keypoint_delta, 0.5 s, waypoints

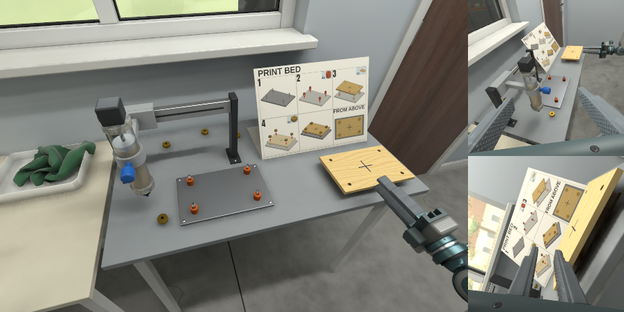R 399 487 393, -32 -3 95, 22 97 11, 27. L -385 183 183, 71 44 55, 62 0 -79, 110. Base. Head -14 44. Camera 574, 0 69 72, 100 0 0

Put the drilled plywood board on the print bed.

R539547509527505510506508501 L500500500 B500500500
